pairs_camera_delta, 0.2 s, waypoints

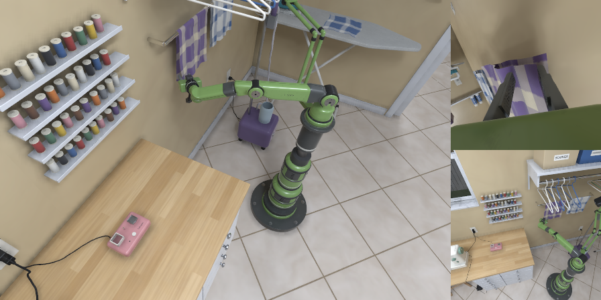R -219 -393 1446, -38 -57 73, -93 26 -28, 44. Camera 1866, 6 -62 -78

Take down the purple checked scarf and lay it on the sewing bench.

position x=-1 y=+7 z=+8 rotation rx=-1.4 ry=+0.0 rz=-0.7
